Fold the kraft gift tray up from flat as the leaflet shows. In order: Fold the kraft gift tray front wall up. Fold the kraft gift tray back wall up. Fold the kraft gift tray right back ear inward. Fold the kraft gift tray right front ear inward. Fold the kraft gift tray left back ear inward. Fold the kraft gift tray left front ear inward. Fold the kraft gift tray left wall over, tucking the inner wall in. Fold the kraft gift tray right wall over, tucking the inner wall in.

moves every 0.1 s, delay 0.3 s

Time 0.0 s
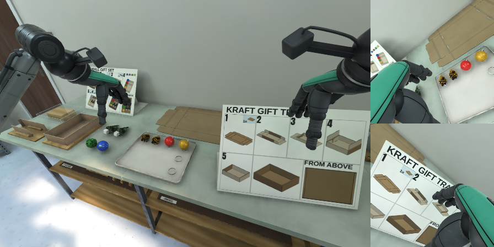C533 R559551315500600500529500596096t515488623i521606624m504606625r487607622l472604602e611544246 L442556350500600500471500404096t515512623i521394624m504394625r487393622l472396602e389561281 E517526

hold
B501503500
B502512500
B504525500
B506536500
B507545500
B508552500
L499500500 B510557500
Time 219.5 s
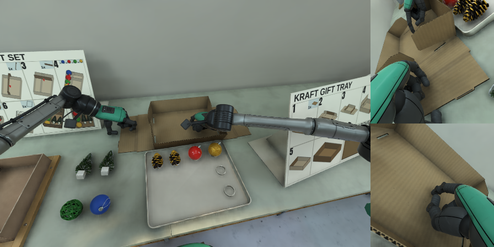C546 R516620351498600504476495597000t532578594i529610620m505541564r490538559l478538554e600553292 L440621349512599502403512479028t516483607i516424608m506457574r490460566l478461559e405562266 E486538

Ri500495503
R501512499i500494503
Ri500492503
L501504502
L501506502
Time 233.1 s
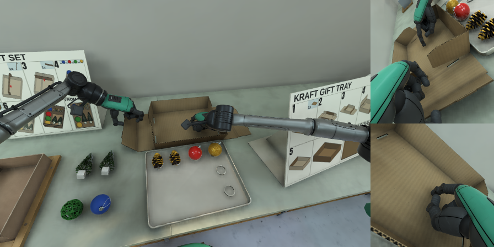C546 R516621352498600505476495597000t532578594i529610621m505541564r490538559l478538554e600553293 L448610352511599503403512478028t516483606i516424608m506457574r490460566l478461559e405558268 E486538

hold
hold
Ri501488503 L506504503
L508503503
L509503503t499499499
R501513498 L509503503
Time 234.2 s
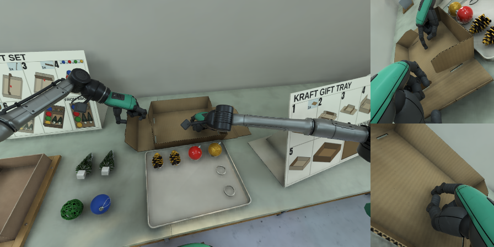C546 R516621352498600505476495597000t532578594i529610621m505541564r490538559l478538554e600554293 L452608353511599503403512479027t516483606i516424608m506457574r490460566l478461559e406558269 E486538

Ri500487504 Lt499500500
hold
hold
L501506502
Ri501486504 L499506501
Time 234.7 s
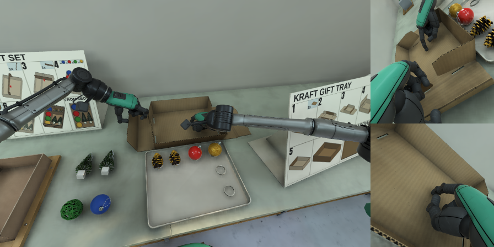C546 R516621351498600505476495597000t532578594i529611621m505541564r490538559l478538554e600554293 L453607353511599503403512479027t516482606i516424608m506457574r490460566l478461559e407557270 E486538

L496504500t500501500
L493502500
L490501499500501499500
Ri500487504 L488501498
L486503499
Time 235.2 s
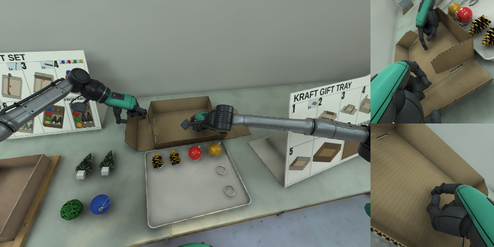C546 R516621352498600505476495597000t532578594i529610621m505541564r490538559l478538554e600553293 L451608352512599503403512479028t516483607i516424608m506457574r490460566l478461559e405558269 E486538

L486506499
L488508499
L489509499
L489510499
L491512499
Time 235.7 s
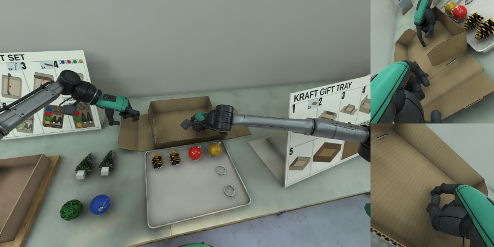C546 R516620351498600505476495597000t532578594i529610621m505541564r490538559l478538554e600553292 L444609351512599503403513480028t516483607i516424608m506457574r490460566l478461559e403558267 E486538

L495512501
L499511502
L500509502
L500506501
L500503501
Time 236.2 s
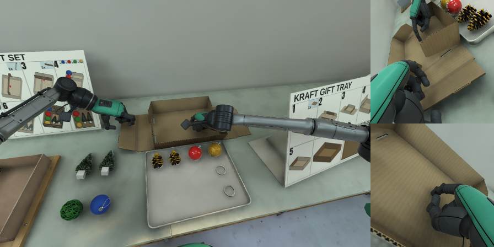C546 R516620351498600505476495597000t532578594i529610621m505541564r490538559l478538554e600553292 L440615350513599503403513480028t516483607i516424608m506457574r490460566l478461559e403561266 E486538

hold
hold
Ri499488503 L500503502
L500506502
L502509502499499501500
L505510502
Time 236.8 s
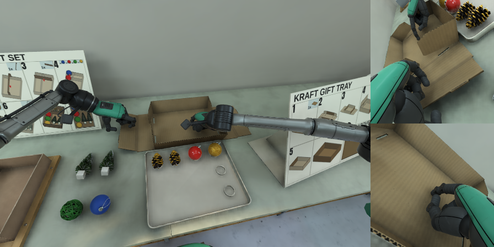C546 R516621351498600505476495597000t532578594i529610621m505541564r490538559l478538554e600553292 L440616350512599503403513480028t516483607i516424608m506457574r490460566l478461559e404561266 E486538

L508509503
L510507504
Ri500487504 L513504505
L515502505
L512497505e503496504
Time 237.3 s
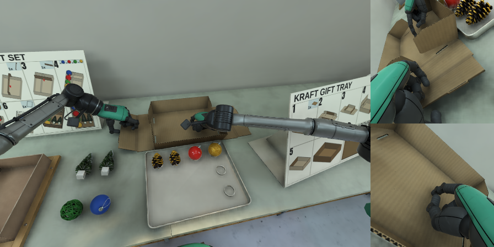C546 R516621351498600505476495597000t532578594i528610621m505541564r490538559l478538554e600553292 L443620350511599503403512479028t516483607i516424608m506457574r490460566l478461559e406563267 E486538

L508493503
L505489502
Ri500487504 L503487502
L503485502
L504486501t501500500
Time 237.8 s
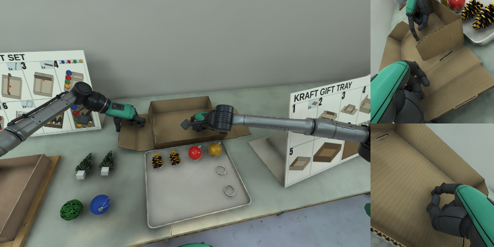C546 R516620351498600505476495597000t532578594i528610621m505541564r490538559l478538554e600553292 L449618352511599503403512479028t516483607i516424608m506457574r490460566l478461559e407561268 E486538

L506486502
L508487503
Ri501488504 L510488504
L510490504
L509490504
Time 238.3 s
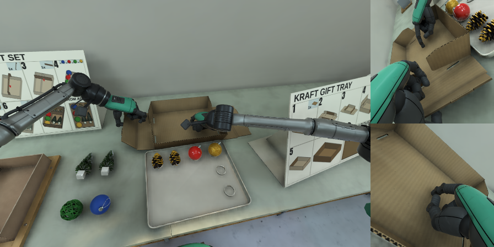C546 R516620351498600505476495597000t532578594i529610621m505541564r490538559l478538554e600553292 L452610352511599503403512479028t517483607i516424608m506457574r490460566l478461559e406559268 E486538

L509490504
L510491505t499499500
L510492505t499499499
L510493504
L510494504
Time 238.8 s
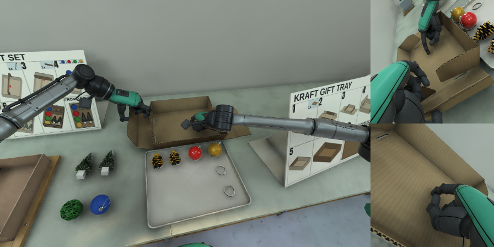C546 R516620351498600505476495597000t532578594i529610622m505541564r490538559l478538554e600553292 L457604353512599503403512479028t517484607i516424608m506457574r490460566l478461559e408557270 E486538

L507496503t499499499
Ri500488503 L503498502
L501500502
hold
hold
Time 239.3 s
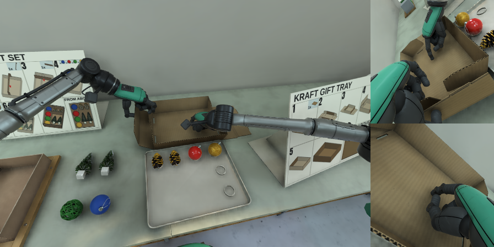C546 R516620351498600505476495597000t532578594i529610622m505541564r490538559l478538554e600553292 L461601354511599503403512479027t516483606i516424608m506457574r490460566l478461559e409556272 E486538

L502500502e499496501
L504499502
L506498502
L509497502
L511497504
L513498505t500501500
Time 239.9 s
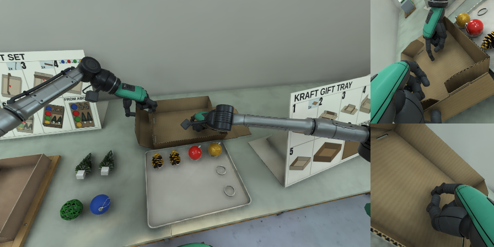C546 R516620351498600505476495597000t532578594i529610621m505541564r490538559l478538554e600553292 L462600354511599503403512479027t516482606i516424608m506457574r490460566l478461559e409554272 E486538

L514498505
L515498504
L516498505
L516499505
L515500505
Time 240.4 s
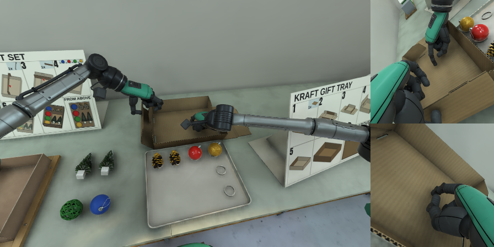C546 R516620351498600505476495597000t532578594i529610621m505541564r490538559l478538554e600553292 L468598355511599503403512479028t516483607i516424608m506457574r490460566l478461559e412554274 E486538

L514501505500499499500t500499500
Ri500488504 L514501505
L515502505t500499500
L516503505
L514504505
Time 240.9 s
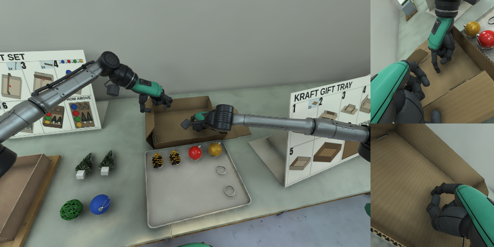C546 R516620351498600505476495597000t532578594i529610621m505541564r490538559l478538554e600553292 L477597357512599503403512478028t516483607i516424608m506457574r490460566l478461559e418553277 E486538

L512505505
L509506504t501500499
L507505503
L505504503
hold
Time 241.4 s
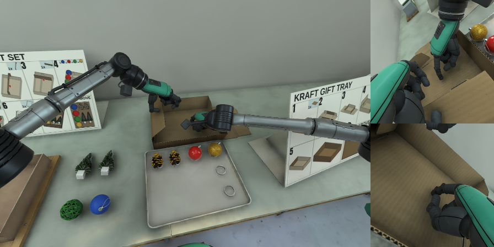C546 R516620351498600505476495597000t532578594i529610621m505541564r490538559l478538554e600553292 L484598359512599503403512478028t516483607i516424608m506457574r490460566l478461559e424553279 E486538

hold
Lt499500500
hold
hold
L497500501
L493499501e495495499
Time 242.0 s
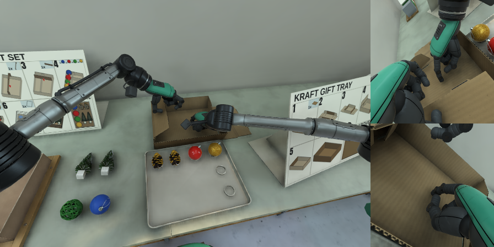C546 R516620351498600505476495597000t532578594i529610621m505541564r490538559l478538554e600553292 L486599359512599503403512478028t516483606i516424608m506457574r490460566l478461559e425554280 E486538

L487497500
L482496499499501500500
L478498498499501500500
L476499498
L474501497
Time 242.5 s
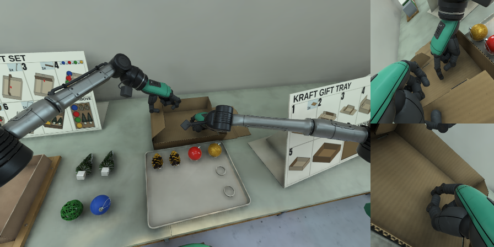C546 R519621350498600505478495597000t532578594i529610621m505541564r490538559l478538554e602553290 L485598358512599503403512480028t516483606i516424608m506457574r490460566l478461559e424552279 E486538

L474502496
L473503496
L474503496
Ri501488503 L476498497
L477493497e486494494
